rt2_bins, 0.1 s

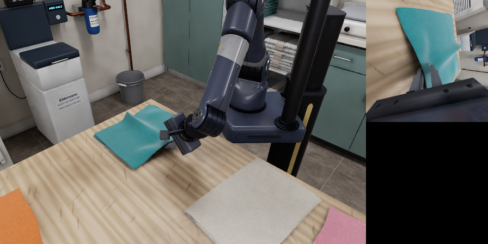R 383 308 26, 51 -50 -70, 50 -49 71, 19. Camera 351 989 584, -2 -82 -58, -100 2 1

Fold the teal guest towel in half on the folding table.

0 128 128 129 128 128 128 188
